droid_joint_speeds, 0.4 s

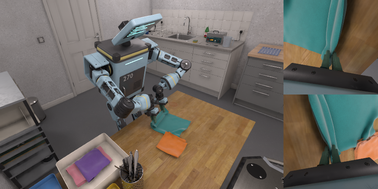R joints 82 11 -117 111 41 -75 15, 315 -5 794, 29 5 -96, 94 16 29, 9. L joints 83 34 -123 128 33 -77 31, 282 153 793, 26 5 -96, -95 -16 -27, 9. Torso joints 494. Base. Camera 917 -710 1651, -61 58 -54, 71 70 -4

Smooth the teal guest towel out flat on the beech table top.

[0.13, 0.01, 0.27, -0.38, 1.04, 0.11, -0.74, 0.93, 0.31, 0.11, 0.14, -0.28, 1.13, 0.45, -0.73, 0.95, -0.001, 0.000, 0.000, 0.000]
